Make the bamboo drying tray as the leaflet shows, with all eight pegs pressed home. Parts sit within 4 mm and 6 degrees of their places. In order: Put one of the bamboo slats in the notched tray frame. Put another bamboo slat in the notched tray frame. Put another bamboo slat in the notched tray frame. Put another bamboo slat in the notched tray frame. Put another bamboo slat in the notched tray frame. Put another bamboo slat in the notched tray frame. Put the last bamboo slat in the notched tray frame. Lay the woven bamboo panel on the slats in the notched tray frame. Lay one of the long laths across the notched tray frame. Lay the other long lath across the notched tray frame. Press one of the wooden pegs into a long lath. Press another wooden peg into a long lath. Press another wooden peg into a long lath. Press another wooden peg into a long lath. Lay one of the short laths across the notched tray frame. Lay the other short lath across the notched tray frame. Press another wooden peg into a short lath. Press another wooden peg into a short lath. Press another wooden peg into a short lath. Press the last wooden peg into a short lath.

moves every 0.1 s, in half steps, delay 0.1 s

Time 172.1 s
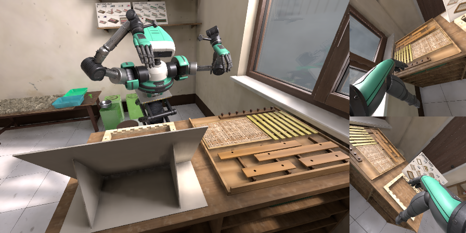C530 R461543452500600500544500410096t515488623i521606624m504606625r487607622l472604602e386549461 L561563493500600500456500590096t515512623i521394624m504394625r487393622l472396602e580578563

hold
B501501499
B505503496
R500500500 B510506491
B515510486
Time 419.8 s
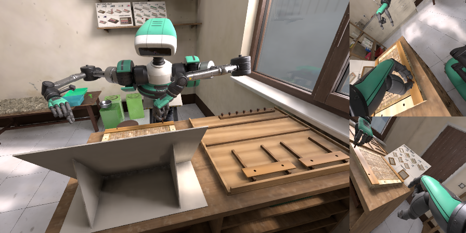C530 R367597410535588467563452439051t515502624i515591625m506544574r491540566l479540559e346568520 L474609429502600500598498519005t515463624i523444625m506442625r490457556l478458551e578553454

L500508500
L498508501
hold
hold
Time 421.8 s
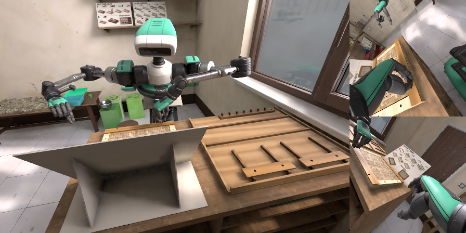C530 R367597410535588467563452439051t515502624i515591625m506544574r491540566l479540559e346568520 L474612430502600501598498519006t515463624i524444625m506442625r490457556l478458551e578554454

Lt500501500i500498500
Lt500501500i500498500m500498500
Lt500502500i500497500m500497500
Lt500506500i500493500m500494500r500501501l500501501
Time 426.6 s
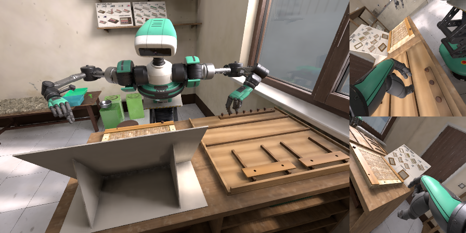C530 R368596410535588466563452439051t515502624i515591625m506544574r491540566l479540559e346568520 L572604433499600499593501536025t515473624i524433626m507433625r490460566l479461560e596573519

L602500542501492497500
L602500542501492497500
L602500542502490499500
L604500541502490499500e498508507
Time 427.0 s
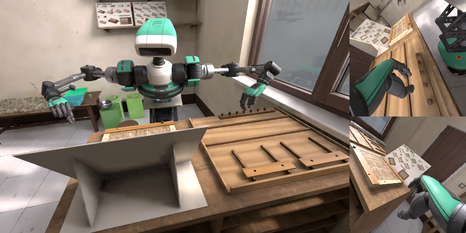C530 R367597410535588467563452439051t515502624i515591625m506544574r491540566l479540559e346568520 L593605442499600499591501542025t515473624i524433626m507433625r490460566l479461560e594575526

L602498542501490497500
L600500541501490497500
L594502538501492497500
L581506533501494497500
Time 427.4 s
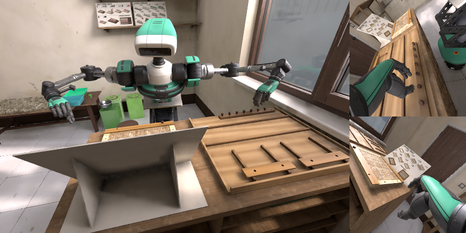C530 R368597410535588466563452439051t515502624i515591625m506544574r491540566l479540559e346568520 L614605452499600499588501548025t515473624i524433626m507433625r490460566l479461560e593575527

L563512525501494497500
L537520513
L517522504
L504514500502500499500
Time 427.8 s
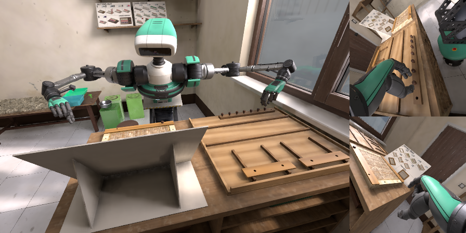C530 R368597410535588466563452439051t515502624i515591625m506544574r491540566l479540559e346568520 L626608456499600499586501551025t515473624i524433626m507433625r490460566l479461560e594574525

hold
hold
hold
L500500500
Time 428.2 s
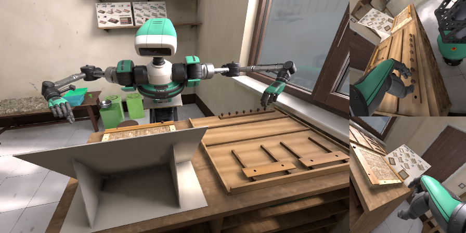C530 R368597410535588466563452439051t515502624i515591625m506544574r491540566l479540559e346568520 L626609456499600500586500551025t515473624i524433626m507433625r490460566l479461560e594574525

hold
hold
L500512500
L498522501
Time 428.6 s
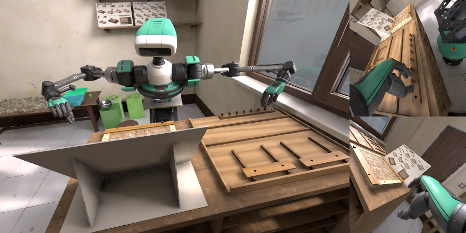C530 R368597410535588467563452439051t515502624i515591625m506544574r491540566l479540559e346568520 L626610456500600500586500551025t515473624i524433626m507433625r490460566l479461560e594574525

L498522501
L500516500
L500510500
hold
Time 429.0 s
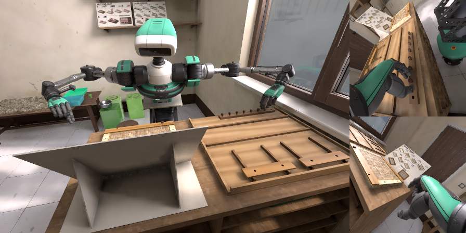C530 R368597410535588467563452439051t515502624i515591625m506544574r491540566l479540559e346568520 L626614456500600500586500551025t515473624i524433626m507433625r490460566l479461560e594574525

hold
hold
hold
Lt500498500i500504499m500502500
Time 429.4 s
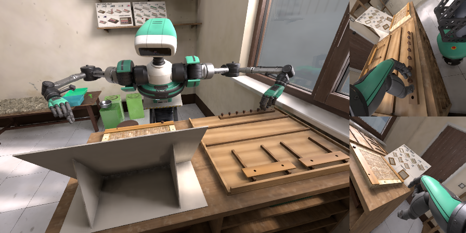C530 R368597410535588467563452439051t515502624i515591625m506544574r491540566l479540559e346568520 L626614456500600500586500551025t515473624i524433626m507433625r490460566l479461560e594574526

Lt500496500i500506499m500504500
Lt500496500i500505500m500504500
Lt500496500i500504500m500505500
Lt500496500i500504500m500505500
